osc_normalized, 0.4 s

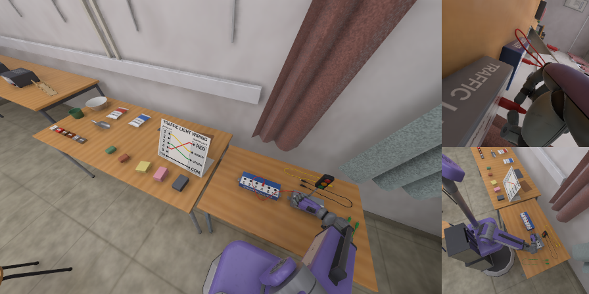R 551 -88 68, 88 28 -37, -30 95 2, 0, tips 19 35 105, 19 60 104, 7 33 70, -8 29 64, -18 31 57. Base. Head 23 49. Camera 28 201 927, 61 26 -75, 39 -92 0

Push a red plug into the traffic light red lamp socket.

[0.000, 0.000, 0.000, 0.000, 0.000, 0.000, 0.80, -0.005, -0.039, -0.005, -0.010, 0.050, 0.008, 0.000, 0.015, 0.058, -0.006, 0.006, 0.045, -0.001, -0.001, 0.054, 0.000, 0.000, 0.000, 0.000, 0.000]
